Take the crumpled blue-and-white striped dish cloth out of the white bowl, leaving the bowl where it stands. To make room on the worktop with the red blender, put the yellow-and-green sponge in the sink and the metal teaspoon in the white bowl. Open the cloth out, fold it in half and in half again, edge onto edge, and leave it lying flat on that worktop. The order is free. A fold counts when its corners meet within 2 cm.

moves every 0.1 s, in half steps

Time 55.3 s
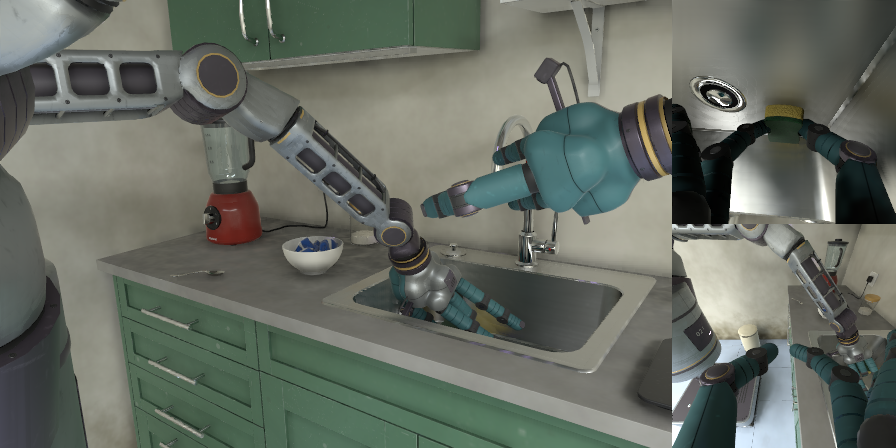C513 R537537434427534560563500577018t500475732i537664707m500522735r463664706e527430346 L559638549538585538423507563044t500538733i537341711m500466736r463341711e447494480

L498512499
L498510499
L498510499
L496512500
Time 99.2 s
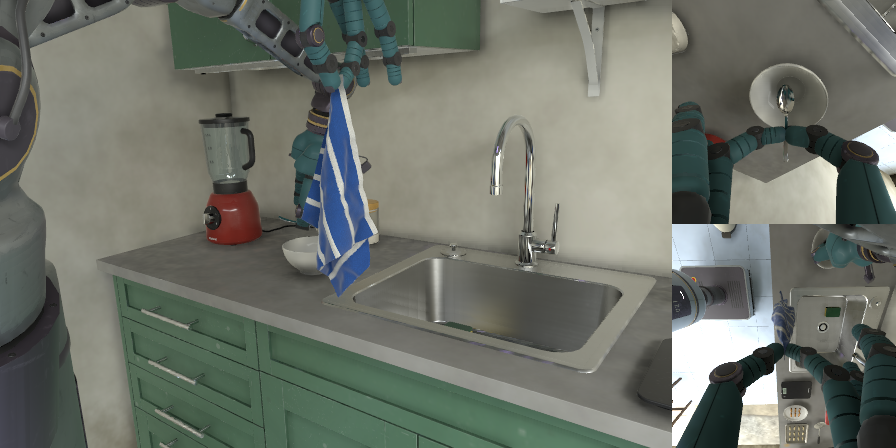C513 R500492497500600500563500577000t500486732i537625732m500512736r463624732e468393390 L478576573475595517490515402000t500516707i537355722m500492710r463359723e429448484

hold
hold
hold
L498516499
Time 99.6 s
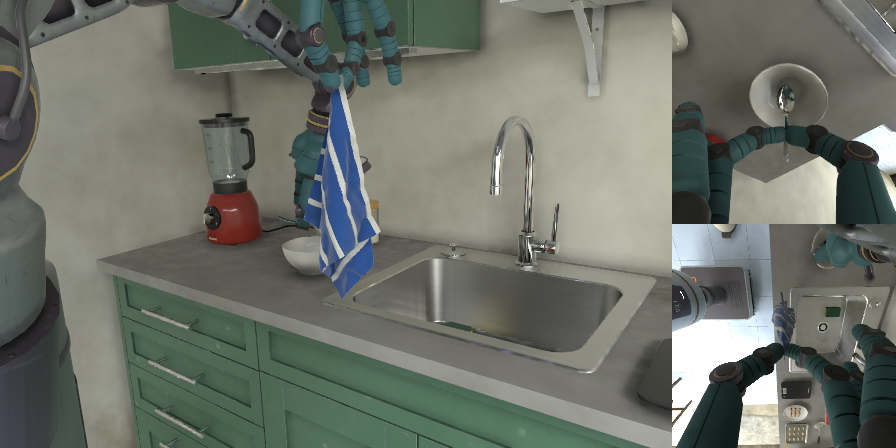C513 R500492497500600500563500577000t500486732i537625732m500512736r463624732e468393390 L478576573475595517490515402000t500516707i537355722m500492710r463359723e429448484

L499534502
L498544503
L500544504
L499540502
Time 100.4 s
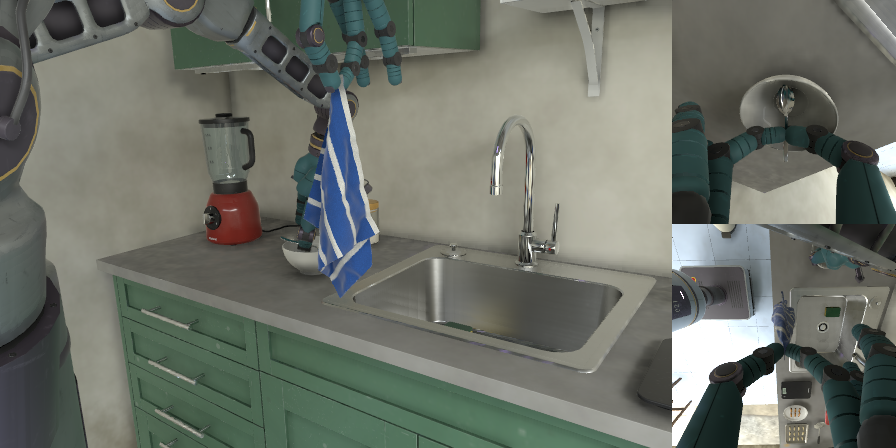C513 R500492497500600500563500578000t500486732i537625732m500512736r463624732e468393390 L478589575474595517490515402000t500516707i537355722m500492710r463359723e432456487

hold
hold
Lt500498499i500494496m500503499
Lt500499500i500498499m500501500
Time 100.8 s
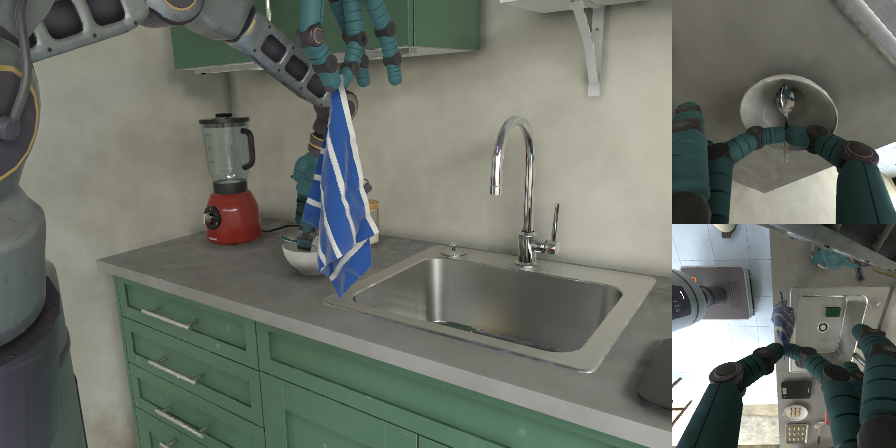C513 R500492497500600500563500578000t500486732i537625732m500512736r463624732e468393390 L478589575474595517490515402000t500516707i537355722m500492710r463359723e432456487

Lt500501500i500501500m500499500
Lt500504500i500495496m500493500r500492495
Lt500509501i500488491m500489500r500485489
Lt500506500i500485488r500483487
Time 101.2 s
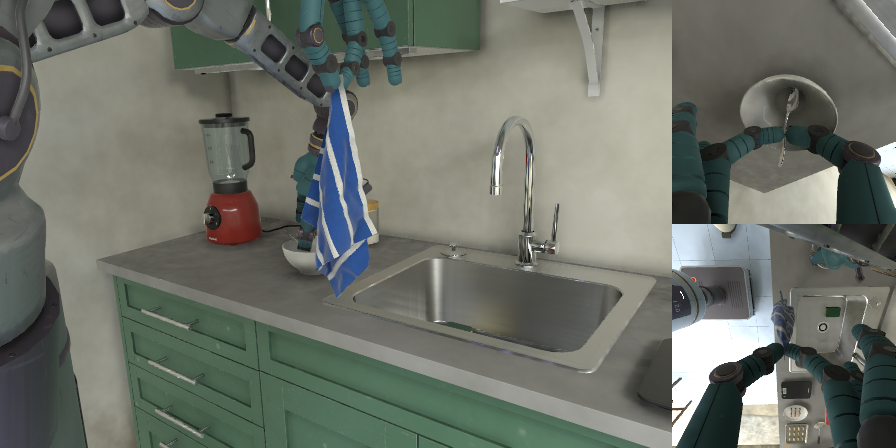C513 R500492497500600500563500577000t500486732i537625732m500512736r463624732e468393390 L478589575475595517490515402005t500519708i537349718m500486710r463352719e432456487

Lt500503500i500489491r500486489
Li500493494r500491493
Li500496496m500499500
Li500498498r500498498
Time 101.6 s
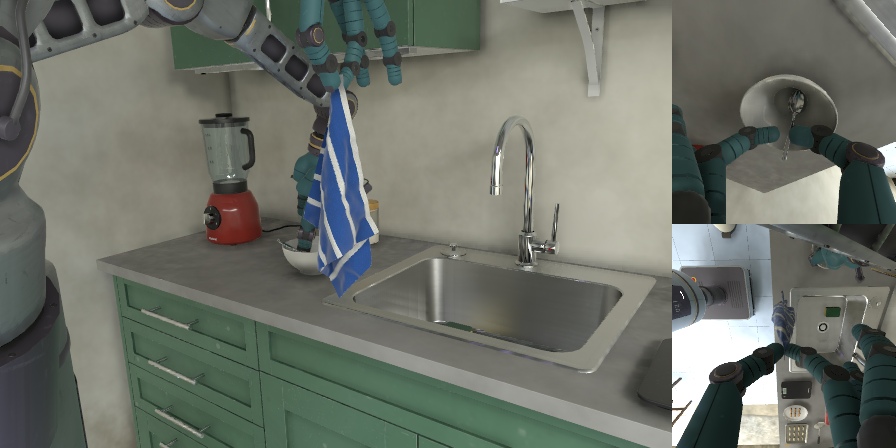C513 R500492497500600500563500577000t500486732i537625732m500512736r463624732e468393390 L478589575475595517490515402013t500522708i537338708m500481710r463337707e432456487

Lr500499499
hold
hold
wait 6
L497484501
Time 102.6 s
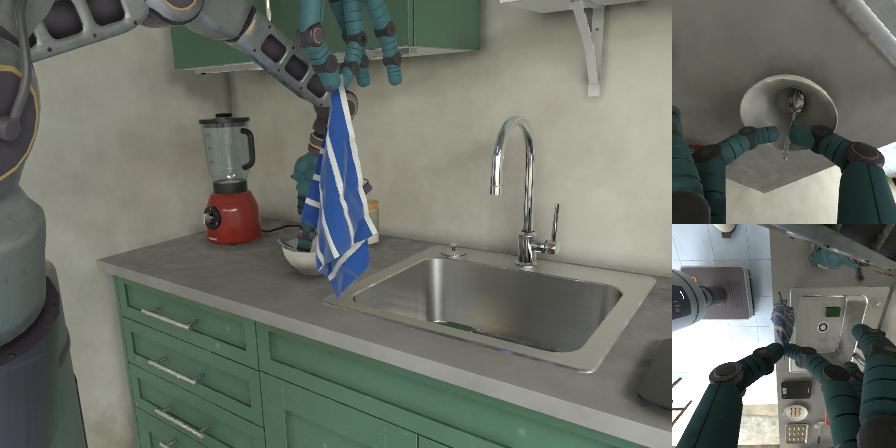C513 R500492497500600500563500578000t500486732i537625732m500512736r463624732e468393390 L478589575474595517490515402014t500522708i537336707m500481710r463336706e432456487

L496464502
L491446499502504492500
L483442493503508483500
L477444489503510476500
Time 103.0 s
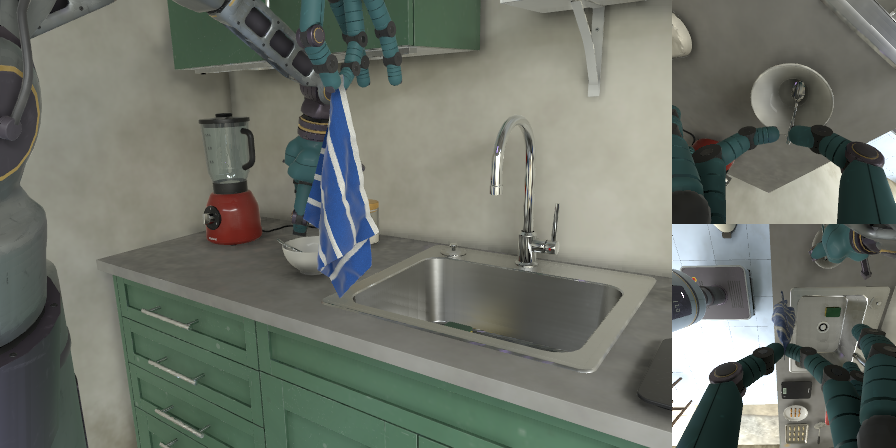C513 R500492497500600500563501578000t500486732i537625732m500512736r463624732e468393390 L476578575483596520487518403014t500522708i537336707m500481710r463336706e426443485

R497500498 L474450485502512473500
L476456486502512473500
L478460487500510477500
L482470492499506483500
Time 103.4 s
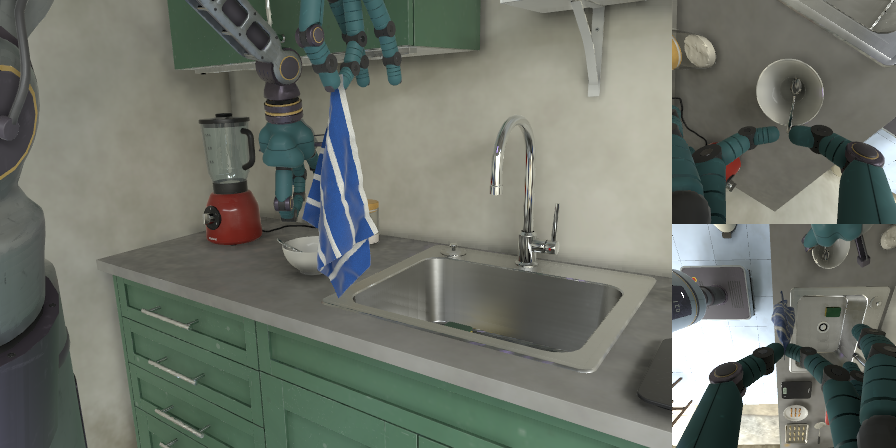C513 R500492497500600500563501577000t500486732i537625732m500512736r463624732e468394390 L472568572504597524482524405014t500522708i537336707m500481710r463336706e408423483

L487482495497504489500
L493492496499502495500
hold
hold
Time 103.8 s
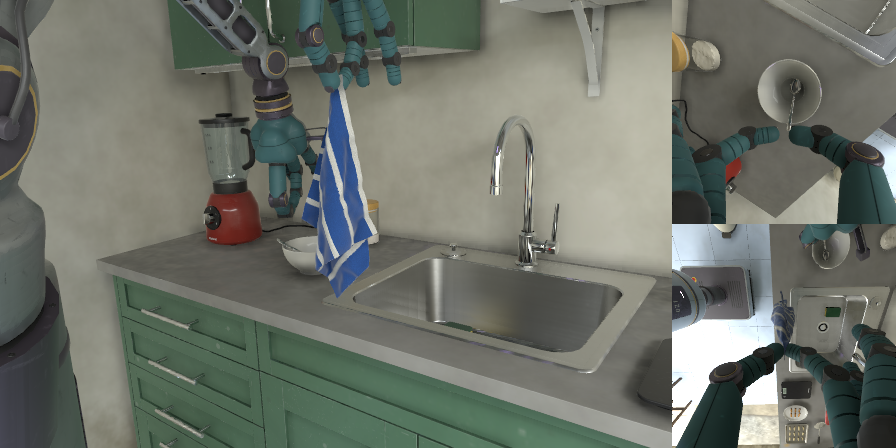C513 R500492497500600500563500578000t500486732i537625732m500512736r463624732e468394390 L471567571508597523482525405014t500522708i537336707m500481710r463336706e402419483

R500500496
hold
Lt500501501m500499501
Lt500511510m500488510
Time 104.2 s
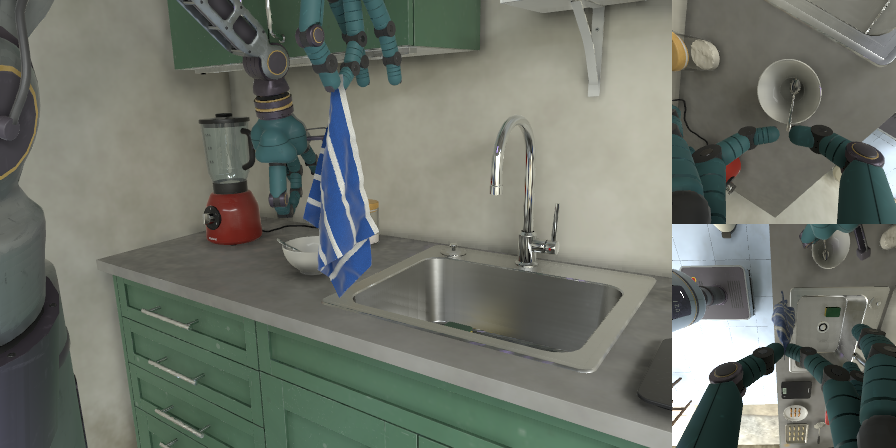C513 R500492497500600500563500578000t500486732i537625732m500512736r463624732e468393390 L471567571508597523482524405015t500523708i537336707m500480711r463336706e402419483

R497500498 Lt500538524m500459524
Lt500574526m500431525
Lt500578515m500421513
R499502497 Lt500560501m500448501
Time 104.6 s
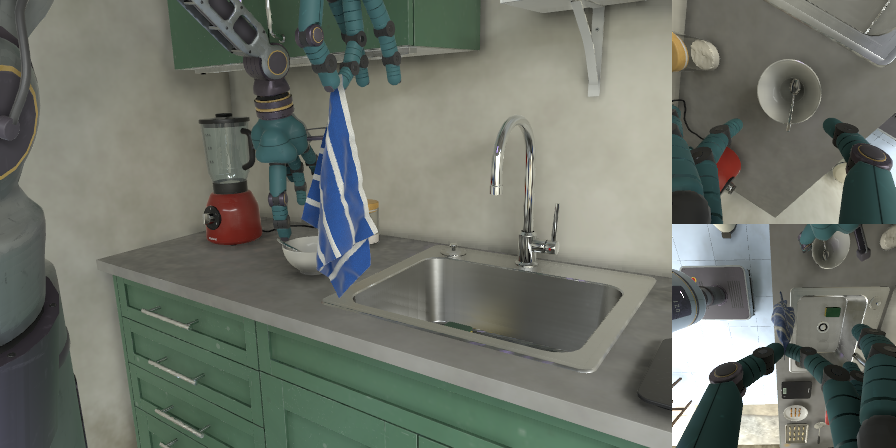C513 R500492497500600500563500577000t500486732i537625732m500512736r463624732e468393390 L471567571508597523482524405168t500597737i537336707m500401738r463336706e402419483

Lt500533495m500471496
Lt500515496m500489497
R499500497 Lt500507498
Lt500504499
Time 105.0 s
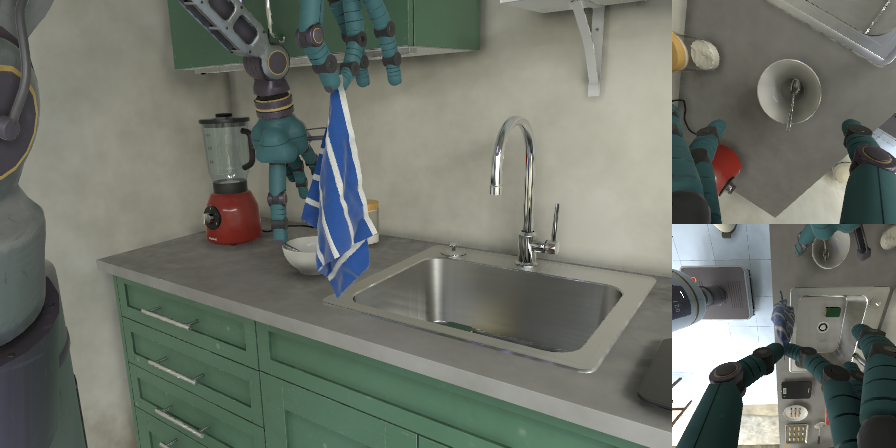C513 R500492497500600500563500578000t500486732i537625732m500512736r463624732e468393390 L471567571508597523482524405202t500619732i537336707m500384735r463336706e402419483

hold
Lt500500499
Lt500497500m500502500
L495498492496504495500t500491500m500508500
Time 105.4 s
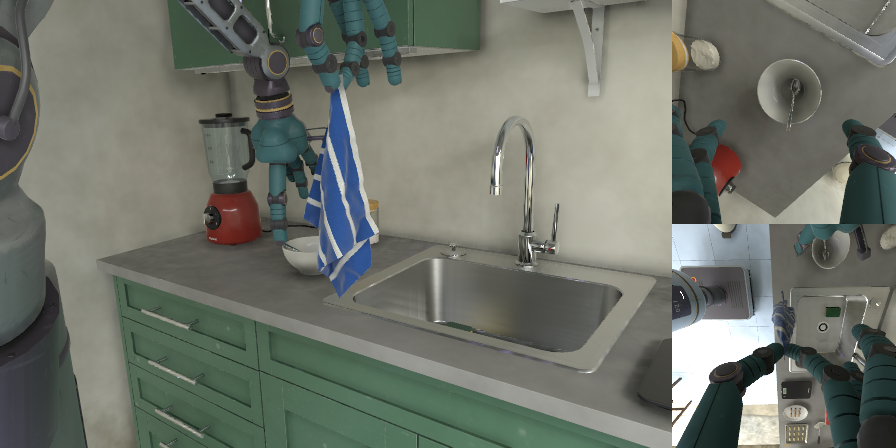C513 R500492497500600500563500578000t500486732i537625732m500512736r463624732e468393390 L472567571508597523481524405202t500618732i537336707m500385735r463336706e402419483

L489494487491508492500t500488500m500512500
L482490483487510487500t500489500m500511500
L482488475484512484500t500491500m500511500
L480488474482514483500t500493500m500511500
